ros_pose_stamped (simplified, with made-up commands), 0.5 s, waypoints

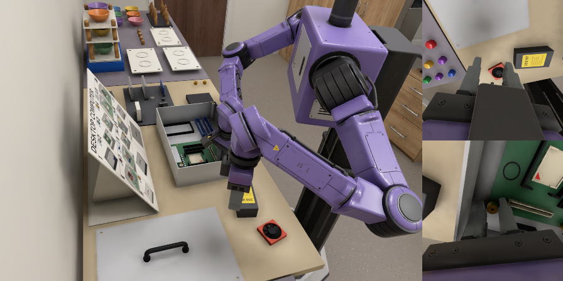R 315 155 32, 0 0 -100, 80 -60 0, 23. L 280 420 170, 0 0 -100, -7 -100 0, 40. Base. Camera 328 928 740, 4 -78 -62, -99 -11 8
right_pose: {position: {x: 0.3149, y: 0.1552, z: 0.0318}, orientation: {x: -0.894, y: -0.449, z: 0.001, w: 0.000}}
right_gripper: {position: 0.0235}
left_pose: {position: {x: 0.2798, y: 0.4199, z: 0.1701}, orientation: {x: 0.999, y: -0.034, z: 0.001, w: 0.001}}
left_gripper: {position: 0.0398}
base: {forward: 0.0000, left: 0.0000, turn_left: 0.000}

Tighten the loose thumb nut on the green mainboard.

right_pose: {position: {x: 0.3151, y: 0.1556, z: 0.0319}, orientation: {x: -0.625, y: -0.781, z: 0.001, w: -0.001}}
left_pose: {position: {x: 0.2798, y: 0.4198, z: 0.1702}, orientation: {x: 0.999, y: -0.035, z: 0.001, w: 0.001}}
base: {forward: 0.0001, left: 0.0000, turn_left: 0.000}
